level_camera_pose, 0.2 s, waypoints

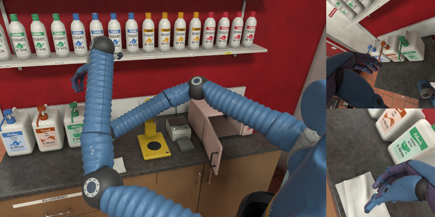R -321 875 948, 3 100 -3, -72 4 69, 32, tips 15 18 145, 23 65 142, 6 65 142, -11 66 137. L -292 445 899, 0 100 0, 87 0 -49, 116, tips 15 27 139, 23 -111 142, 6 -111 142, -10 -112 137. Camera 1821, 1 50 87, 100 -3 0
R420719487503600497428504569032t500500500i500500500m500500500r500500500 L427611475500600500587500451116t500500500i500500500m500500500r500500500

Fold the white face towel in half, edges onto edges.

R417721485503600496441505580032m500499500
